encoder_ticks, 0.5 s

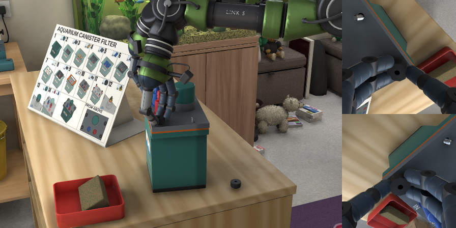R joints -13 35 59 -21 -67 -132, 728 -93 207, -8 12 -99, -86 50 13, 15, tips 0 -17 145, 12 15 146, -12 15 145. L joints -16 35 59 -31 -80 -107, 712 84 209, -4 -13 -99, 59 80 -13, 14, tips 0 16 144, 12 -14 145, -12 -16 146. Torso joints 845. Base. Camera 736 1123 672, -5 -91 -40, -100 6 -2
1897,2449,2718,1804,1281,552,15,0,-17,145,12,15,146,-12,15,145,1864,2451,2719,1700,1141,826,14,0,16,144,12,-14,145,-12,-16,146,845,0,0,2048

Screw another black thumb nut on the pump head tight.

1871,2530,2578,1673,1018,1161,0,0,8,131,12,-6,137,-12,-2,138,1903,2412,2782,1996,1334,155,0,0,-9,131,12,4,137,-12,4,137,845,0,0,2048
